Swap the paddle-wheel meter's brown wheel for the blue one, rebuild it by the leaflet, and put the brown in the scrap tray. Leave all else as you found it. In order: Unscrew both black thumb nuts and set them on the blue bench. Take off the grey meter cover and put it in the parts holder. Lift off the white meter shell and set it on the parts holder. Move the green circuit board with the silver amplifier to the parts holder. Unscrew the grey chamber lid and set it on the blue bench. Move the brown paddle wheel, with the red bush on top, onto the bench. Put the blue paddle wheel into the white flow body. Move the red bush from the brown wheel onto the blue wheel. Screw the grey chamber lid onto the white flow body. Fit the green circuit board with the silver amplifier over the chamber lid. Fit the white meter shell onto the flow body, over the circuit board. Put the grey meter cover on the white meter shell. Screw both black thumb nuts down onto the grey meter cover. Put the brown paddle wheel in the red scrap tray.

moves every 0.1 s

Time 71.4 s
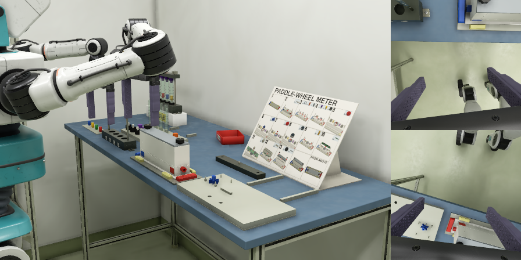C514 R459582596500600500435500576128e476525524 L414599676500600500565500424128e341540693

R500500500500500500460 L500500500500500500460
R499501500500504500460 L499500499500504500460
R497501501500511500460 L498500498500510500460
R495502502500522500460 L497499496500520500500
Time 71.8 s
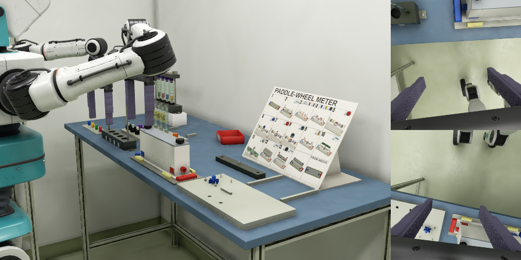C514 R458582597500600500445500584088e476525524 L413599675500600500556500417122e341540693

R492504503500534500460 L494499493500531500500
R490506504500543500460e497492504 L492499492500539500460
R488507504500547500460e496489504 L492499491500543500460
R488506504500548500468 L492499490500545500475
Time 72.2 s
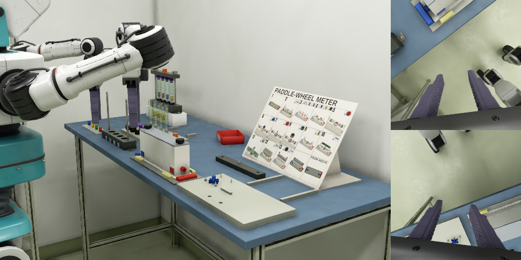C514 R454585598500600500508500600047e475522526 L410598672500600500498500400046e339541694

R489506504501549500500 L492499490500546500500e495500501
R489506503501549500500 L492499490500546500500e495500501
R488506503500549501500 L492499490500546500500e498500500
R488507504500549501500 L492499490500546501500
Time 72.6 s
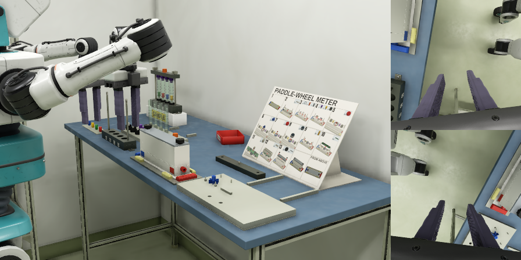C514 R449587600500600500574500567046e474518529 L406598667500600500433500426046e337541694

R489506505500549500500 L492499490500546501500
R488506504500549500500e494488507 L491499490500546500500
R488506504501550500500e493487506 L491499491500546500500
R488506504501549500500e493488507 L492499491500546500500
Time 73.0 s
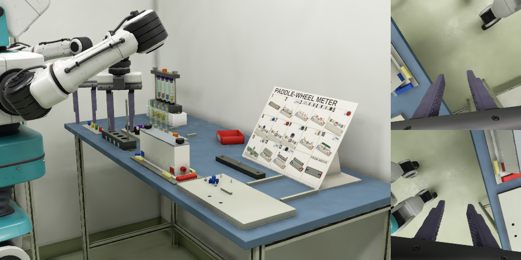C514 R443590602500600500600500497046e471513532 L402598663500600500401500488046e336543694

R489506504500549500500e492488508 L492499490500546500500
R488507504500549500500e491488509 L492499490500546500500
R488506504500549500500e491487509 L492499490500546500500
R489506504500549500500e490486509 L491499490500546500500
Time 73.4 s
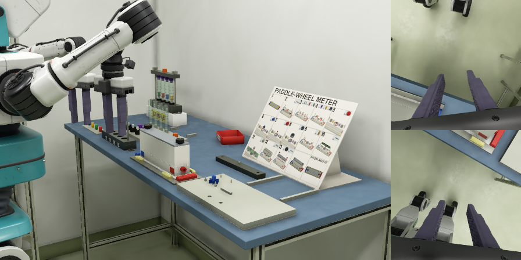C514 R438593604500600500571500429046e467508536 L399597658500600500417500556046e334544695

R489506504501549500500e488486509 L491499490500546500500
R489506504501548500500e488486509 L492499491500543501500
R489506503500545500500e487486509 L493499491500540501500
R491505502500536500500e489489508 L495499493500533500500
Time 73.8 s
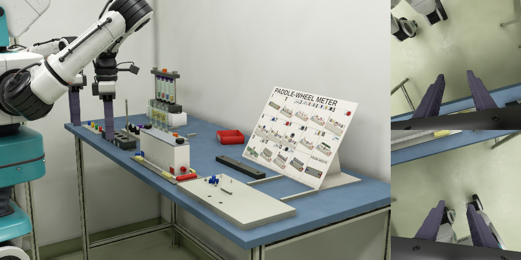C514 R434596605500600500508500400046e462501541 L395597654500600500467500594046e334544695

R494503502500524500500e492492505 L496500496500522500500
R497501502500513501500 L498500497500512500500
R499500501500505501500
R500500500500501500500
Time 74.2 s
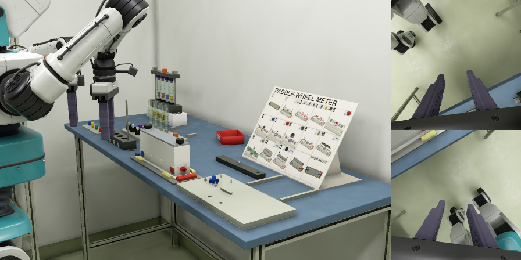C514 R432596606500600500491500400046e460499542 L395597653500600501483500598046e334545695

hold
hold
B504500499
B513500496
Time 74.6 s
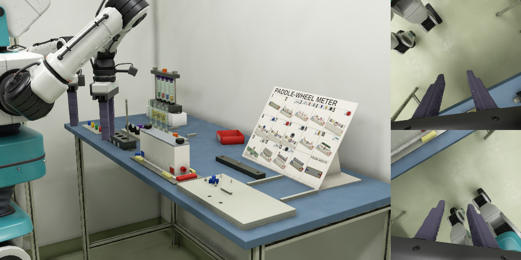C514 R433596606500600500491500400046e460499543 L395596654500600501482499598046e335545695

B526500493
B538500489
B548499486
B555499484
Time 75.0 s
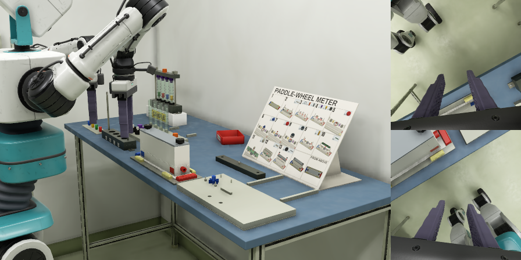C514 R449596615500600500487500401046e471499549 L413596664501600501486500599046e351545706

B560499483
B561499483
B560499483
R500500499 B555499484
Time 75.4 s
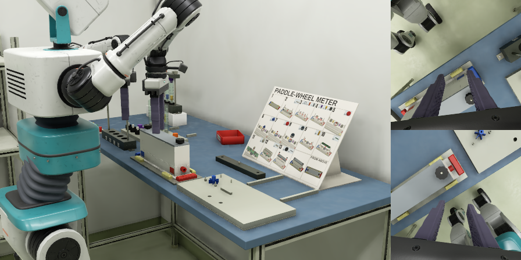C514 R473597627500600500482500402046e491499560 L439597678500600500491500600046e379545723

B548499486
B539500489
B528500492
B515500495
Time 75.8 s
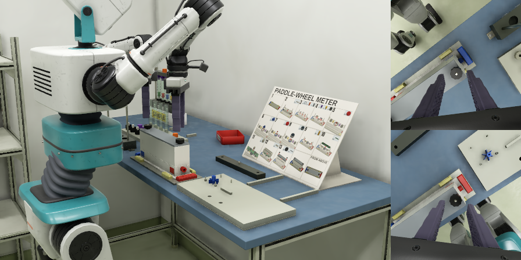C514 R487597633500600500479500402046e505499566 L455597685500600500494500600046e399545733

L498499499500500500500
hold
hold
hold
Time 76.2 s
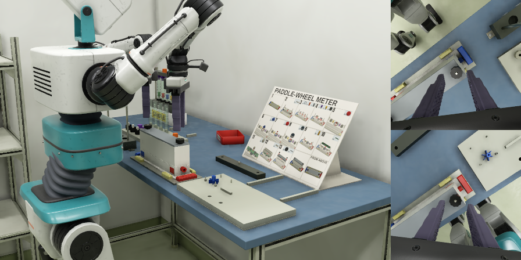C514 R486596633500600500479500402046e506499567 L455596685500600500494500600046e400545734

hold
hold
hold
R500506500 L500506500
R500513500 L501512500
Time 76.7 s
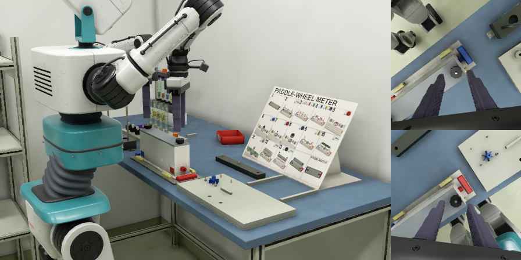C514 R487597633500600500479500402046e506499567 L455597685500600500494500600046e400545734

R500518500 L501518501
R500520500 L500521501
R500519500 L500519500
R500515500 L500515500
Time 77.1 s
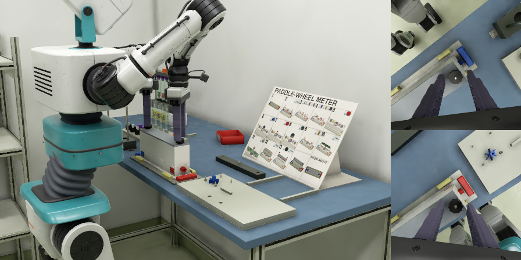C514 R487606633500600500479500402046e508502571 L455606685500600500494500600046e399550734

R500512500 L500512500
R500510500 L500510500
R500505500 L500506500
R500505500
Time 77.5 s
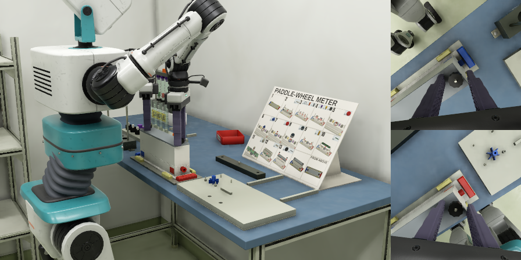C514 R487609633500600500479500402046e508503572 L455609685500600500494500600046e399551734

hold
hold
R501501500500500500473 L501501500500500500473
R501498500 L502498500
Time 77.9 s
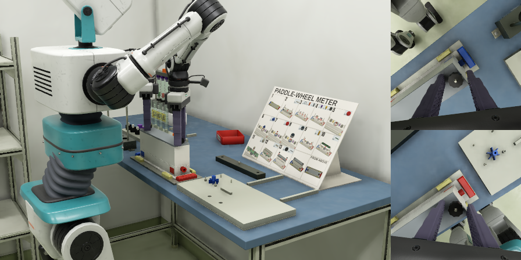C514 R487609633500600500479500402042e508503572 L455609685500600499494501600046e399551734

L502497500501500500500
R500498500500497500500 L501498500501497500500
R500498500500481500500 L500499500500481500500
R500498500500464500500 L500499500500463500500
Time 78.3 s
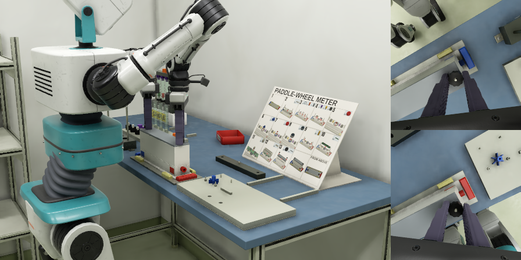C514 R487609633500600500499500400028e509504571 L456608685500600500474500597029e399551734

R500498500500453500500 L500499500500453500500e499495501
R500498500500448500500 L500499500500448500500
R500498500500446500500e509512496 L500499500500446500500
R500498500500445500500 L500499500500446500500
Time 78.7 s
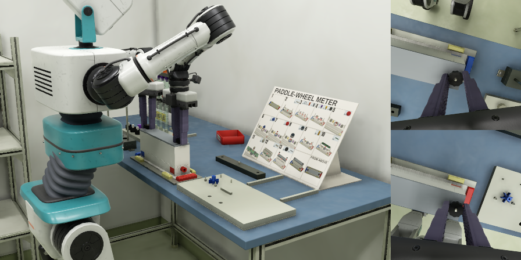C514 R487609633500600500571500429028e513511570 L456608685500600500413500549029e399550734

R500498500500445500500 L500499500500445500500
R500498500500446500500e506511497 L500499500500445500500
R500498500500446500500 L500499499500446500500
R499498500500446500500e504506498 L500499499500446500500e500495500
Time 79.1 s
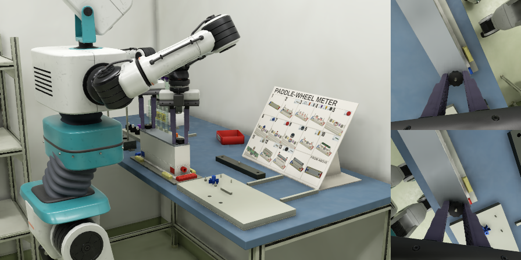C514 R487609633500600500600500505028e517516568 L456608685500600500405500468029e399550734

R499498500500446500500 L500499500500446500500
R499498500500445500500 L500499500500445500500
R500498500500445500500 L500499500500445500500
R500498501500446500500 L501499500500446500500
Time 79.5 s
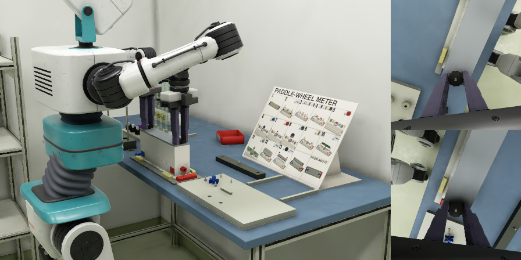C514 R487609633500600500563500578028e519521568 L455608685500600500460500408029e399549734

R500498500500446500500e502507500 L501499500500446500500e500495500
R500498500500446500500 L501499500500445500500
R500498500500446500500 L500499500500445499500
R500498500500445500500 L500499500500446499500
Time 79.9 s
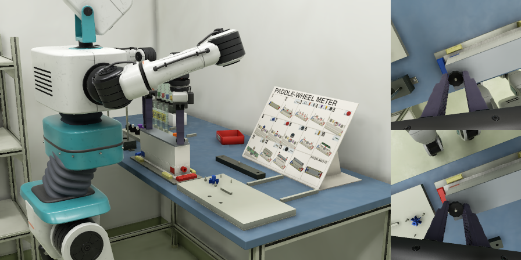C514 R487608633500600500484500599028e520525567 L455608685500600500542500409029e399548734

R499498500500445500500e502506500 L501499501500446500500
R499498500500446500500 L501499501500445500500
R500499500500446499500 L500499501500445500500e499496500
R500499500500445499500 L500499501500446499500
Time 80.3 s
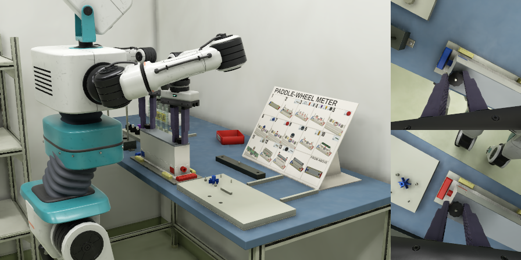C514 R487608633500600500416500554028e522529567 L456608685500600500595500470029e399547734

R500498500500445499500 L500499501500446500500
R500498500500449500510e501505500 L500499501500449500510e498496499
R500499500500466500509 L500499501500465500508
R500499500500488499500
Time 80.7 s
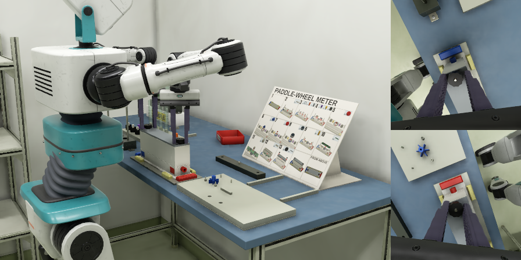C514 R487608633500600500400500496030e522532567 L456608685500600500595500531039e399546734

R500498500500518499500 L499500500500514500500
R499499500500543500500 L499501500500537500500
R499501499500553501500e498492499 L500500500500549500500
R500501499500554500500 L500500500500553500500
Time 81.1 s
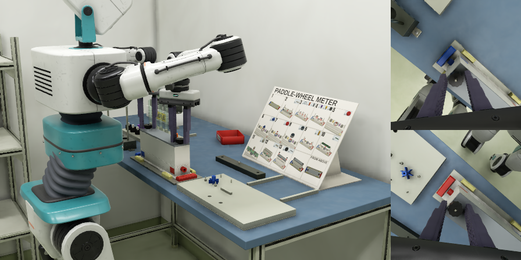C514 R487608633500600500417500556037e522529567 L456608685500600500597500475037e399546734

R500500500500554500500 L500500500500554500500
R500500500500555501500e497492500 L500500500500554500500e500500500
R500500500500555501500 L500500500500554500500
R500499500500554500500 L500500500500554500500
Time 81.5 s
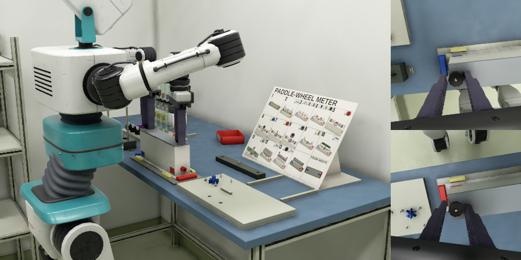C514 R487608633500600500486500599037e521526567 L456608685500600500546500411037e399547734

R500499500500554500500e497490500 L500500500500555500500
R500500500500554500500 L500500500500555500500
R500500500500554500500 L500500500501554500500
R500500500500555500500e496490501 L500500500501554500500e500499500
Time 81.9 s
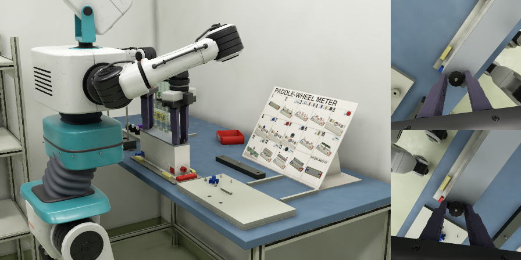C514 R487608633500600500564500577037e519522568 L456608685500600500465500406037e399549734

R500500500500555500500 L500500500500554500500
R500500500500554500500 L500500500500554500500
R500500500500554500500e494488501 L500500500500555500500
R500500500500554500500 L500500500500555500500
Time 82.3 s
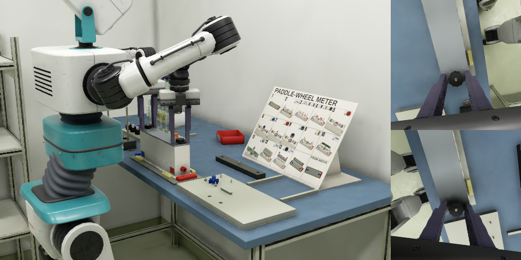C514 R487608633500600500600500504037e517517568 L456608685500600500407500464037e399549734

R500499500501554500500 L500500500500554500500e499500501
R500500500500554500500 L500500500500554500500
R500500500500554500500 L500499500500554500500
R500500501500555500500e491485503 L500500500500554500500
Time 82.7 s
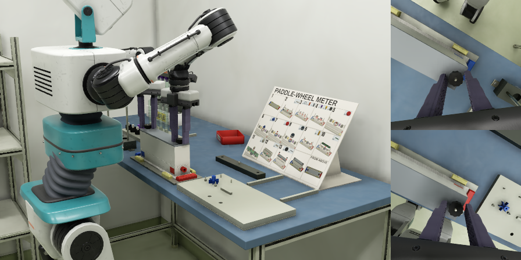C514 R487608633500600500570500428037e515512569 L456608685500600500410500545037e399550734

R500500500500555500500 L500500500500554500500
R500500500500554500500 L500500500500555500500e499499501
R500500500500554500500 L500500500500555499500
R500499500500554500500e488483505 L500500500500554500500
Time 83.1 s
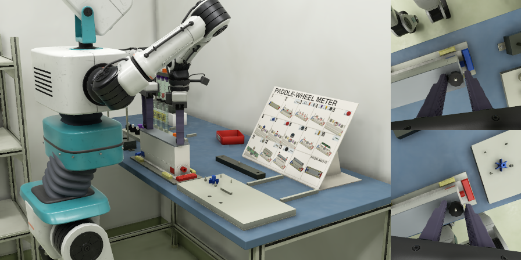C514 R487608633500600500493500400037e510506570 L456608685500600500474500596037e399550734

R500499500500554500500 L500500500500554500500
R500500500500551500487 L500500500500551500487
R500500500500534500500 L500500500500534500500
R500500500500515500500 L500500500500515500500
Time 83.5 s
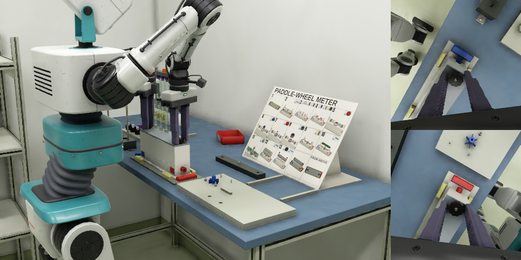C514 R487608633500600500436500423036e505500572 L456608685500600500535500594029e399551734

R500500499500505500500 L500500500500505500500
R500500500
hold
R500500500500500500494 L500500500500500500494
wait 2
R500500500500476500500 L500500500500476500500
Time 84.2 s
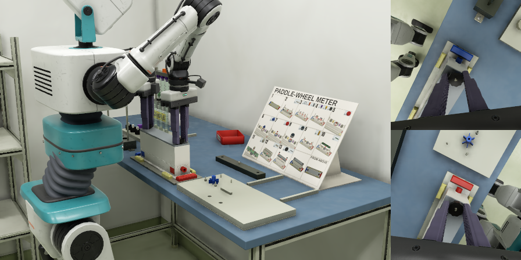C514 R487608633500600500434500425029e505499573 L456608685500600500537500593029e399551734

R500500500500453500500 L500500500500453500500
R500500500500446500500 L500500500500446500500e499496501
R500500500500446500500e511515496 L500500500500446500500
R500500500500446500500 L500500500500446500500
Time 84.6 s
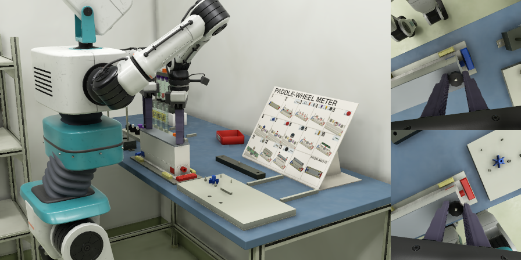C514 R487608633500600500505500400029e510506570 L456608685500600500462500592029e399550734

R500500500500446500500 L500500500500446500500
R500500500500446500500 L500500500500446500500
R500500500500445500500 L500500500500445500500
R500500500500445500500e506511499 L500500500500445500500e499497500
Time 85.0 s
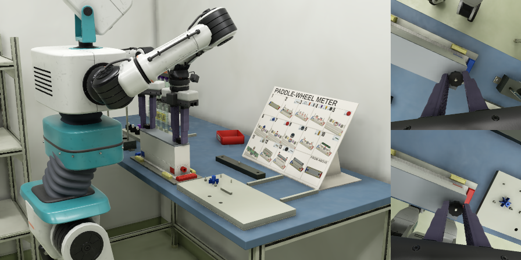C514 R487608633500600500578500437029e515513568 L456608685500600500406500533029e399550734

R500500500500446500500 L500500500500446500500
R500500500500446500500 L500500500500446500500
R500500500500446499500 L500500500500445500500
R500500500500446499500e504509500 L500500500500445500500e499496500
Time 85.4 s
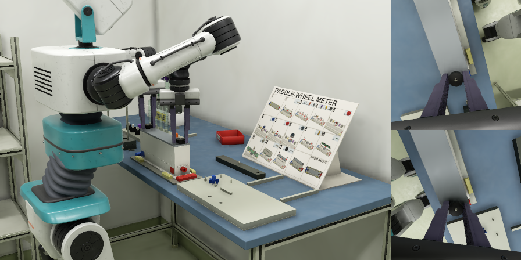C514 R487608633500600500599500516029e518518568 L456608685500600500412500452029e399549734

R500500500500445500500 L500500500500446500500
R499500500500445500500 L500500500500446500500
R499500500500446500500e503508500 L500500500500446500500
R499500500500446500500 L500500500500446500500
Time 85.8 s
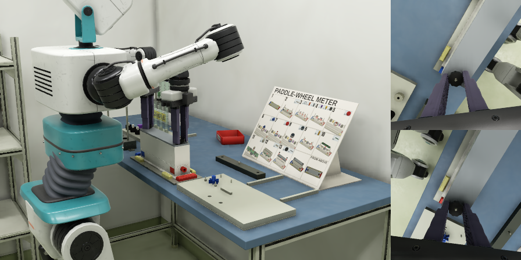C514 R487608633500600500554500584029e519522567 L456608685500600500476500403029e399548734

R499500500500445500500 L500500500500445500500
R499500500500445500500e503508500 L500500500500445500500e499496500
R499500500500446500500 L500500500500446500500
R499500500500446500500 L500500500500446500500
